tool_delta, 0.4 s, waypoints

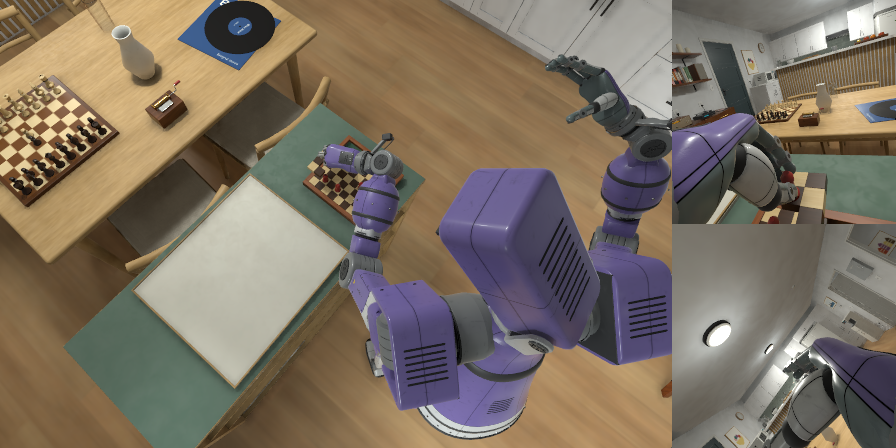R 456 588 498, -97 -16 -17, -13 -24 96, 96, tips 15 -12 123, 21 106 124, 4 106 125, -13 107 122. L 6 1011 595, -26 87 41, 94 33 -9, 8, tips 15 -35 124, 24 -60 126, 6 -57 125, -10 -38 60. Base. Camera 1134, 2 94 35, 100 -2 0

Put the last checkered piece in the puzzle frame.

R500500500 L563555512498501502492t501493498i499504499m500503499r500500501 B500500500
